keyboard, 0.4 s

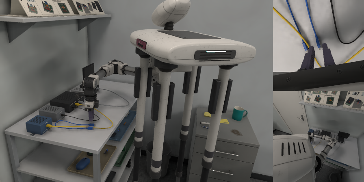R -243 632 1157, 0 100 0, 4 0 100, 21. Base. Camera 686, 2 36 93, 100 -4 0

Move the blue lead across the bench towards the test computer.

> a1 f5 x3
